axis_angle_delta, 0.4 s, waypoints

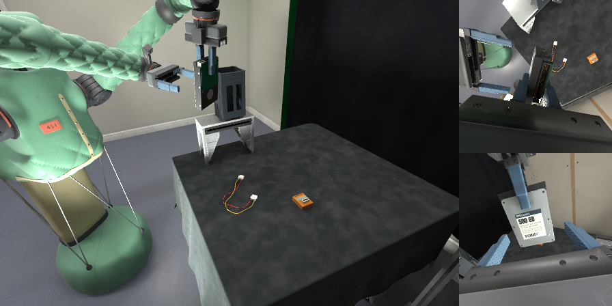R 718 117 1153, 98 -9 -15, -10 -99 -8, 110. L 795 116 1195, -13 9 -99, 98 -11 -14, 26. Camera 1125 -500 1325, -34 78 -53, 93 37 -5

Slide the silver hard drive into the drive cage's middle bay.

right position: -2.6 0.4 0.5; rotation: -0.87 -0.24 -0.44 0.2
left position: -1.1 7.2 3.5; rotation: -0.15 -0.14 -0.98 10.6; gripper: 0.0
